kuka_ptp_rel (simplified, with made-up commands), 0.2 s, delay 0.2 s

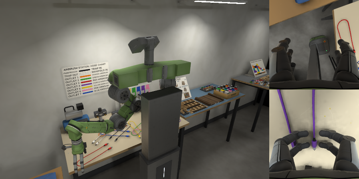R joints 32 -3 54 35 148 104 10, 461 -430 4, 0 1 -100, -28 96 1, 25, tips 18 -21 130, 18 20 130, -18 20 130, -18 -20 130. L joints 102 -43 89 70 67 -156 126, 12 511 194, 0 0 -100, 95 -31 0, 126, tips 18 74 147, 18 -74 147, -18 -74 147, -18 74 147. Torso joints 834. Base. Camera -811 554 982, 82 -43 -39, -48 -88 -3

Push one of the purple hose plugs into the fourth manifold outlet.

R: PTP_REL {A1 -0.03, A2 0.21, A3 -0.58, A4 -0.07, A5 0.28, A6 -0.59, A7 0.30}
R: GRIP(24.8)
